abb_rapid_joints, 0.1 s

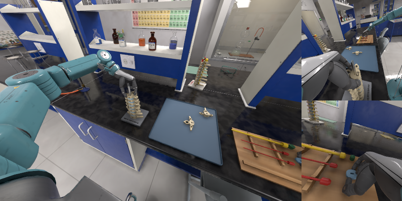R joints 67 58 -83 39 137 -38 -26, 570 -531 5, 11 42 -90, 97 -24 0, 17, tips 17 23 106, 17 67 108, 6 43 74. L joints 92 57 -85 66 132 -81 -37, 497 317 199, -38 -30 -88, -61 79 -1, 21, tips 15 -21 125, 15 -71 126, 6 -45 64. Torso joints 361. Base. Head 23 40. Camera 128 34 527, 71 30 -64, 40 -92 0
T_ROB_R: MoveAbsJ [66.6,58.2,-83.0,38.9,137.4,-38.1,-25.8], vmax, fine, tool0;
T_ROB_R: g_MoveTo 17.4;
T_ROB_R: Set_thumb [17.3,22.7,106.3];
T_ROB_R: Set_index [17.4,67.2,107.8];
T_ROB_R: Set_middle [6.4,43.0,73.9];
T_ROB_L: MoveAbsJ [92.4,57.3,-85.1,66.1,132.4,-81.2,-36.8], vmax, fine, tool0;
T_ROB_L: g_MoveTo 21.4;
T_ROB_L: Set_thumb [15.2,-21.2,124.7];
T_ROB_L: Set_index [14.6,-70.6,125.7];
T_ROB_L: Set_middle [6.4,-44.7,63.7];
Set_torso [360.8];
Set_base [0.0,0.0,0.0];
Set_head [23.3,39.7];

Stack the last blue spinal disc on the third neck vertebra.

T_ROB_R: MoveAbsJ [66.4,57.9,-82.8,38.4,137.6,-38.2,-26.2], vmax, fine, tool0;
T_ROB_R: g_MoveTo 11.8;
T_ROB_R: Set_thumb [17.3,26.7,106.3];
T_ROB_R: Set_index [17.4,62.2,107.8];
T_ROB_R: Set_middle [6.4,43.0,74.1];
T_ROB_L: MoveAbsJ [93.7,56.2,-84.5,63.8,132.2,-83.4,-36.5], vmax, fine, tool0;
T_ROB_L: g_MoveTo 27.5;
T_ROB_L: Set_thumb [15.2,-16.2,124.7];
T_ROB_L: Set_index [14.6,-76.6,125.7];
T_ROB_L: Set_middle [6.5,-44.7,63.9];
